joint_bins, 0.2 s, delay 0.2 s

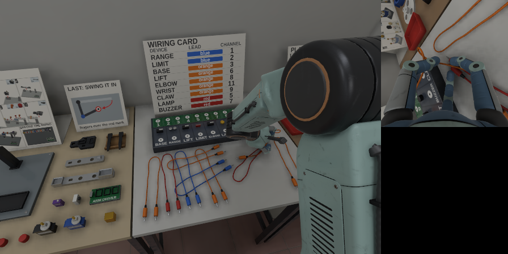R joints 3 23 114 -77 44 -44, 469 -196 34, 21 -70 -68, -20 65 -73, 30, tips 0 -19 147, 16 12 147, -16 26 148. Torso joints 146. Base. Camera 63 195 598, 68 -13 -72, -19 -98 0

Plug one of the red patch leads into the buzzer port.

146 127 113 204 120 39 42 128 128 128 129 128 128 127 124 127 128 128 128 128
